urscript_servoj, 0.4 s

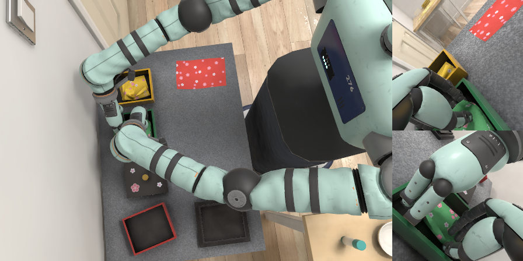R joints 67 20 -32 38 103 -84 -48, 625 -96 33, 0 0 -100, 11 99 0, 10, tips 13 28 104, 18 50 105, 4 50 105. L joints 75 6 -52 37 109 -75 -45, 558 -82 33, 0 0 -100, 11 99 0, 10, tips 13 -28 104, 18 -50 105, 3 -52 106. Torso joints 212. Base. Camera 440 169 918, -3 -21 -98, -97 23 -2
servoj([1.1729, 0.3481, -0.5536, 0.6556, 1.8035, -1.4748, -0.8339]) # right
rq_move(225) # right
set_thumb([0.013, 0.028, 0.104]) # right
set_index([0.018, 0.050, 0.105]) # right
set_middle([0.004, 0.050, 0.105]) # right
servoj([1.3020, 0.1067, -0.9014, 0.6493, 1.9049, -1.3069, -0.7903]) # left
rq_move(224) # left
set_thumb([0.013, -0.028, 0.104]) # left
set_index([0.018, -0.050, 0.105]) # left
set_middle([0.003, -0.052, 0.106]) # left
set_torso([0.212])
set_base([0.000, 0.000, 0.0000])

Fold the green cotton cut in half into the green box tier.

servoj([1.1700, 0.3591, -0.5547, 0.6890, 1.8061, -1.4875, -0.8041]) # right
rq_move(223) # right
set_middle([0.004, 0.050, 0.106]) # right
servoj([1.3056, 0.1347, -0.9038, 0.7142, 1.9046, -1.3262, -0.7339]) # left
rq_move(223) # left
set_middle([0.003, -0.052, 0.105]) # left
set_base([0.000, 0.000, -0.0002])
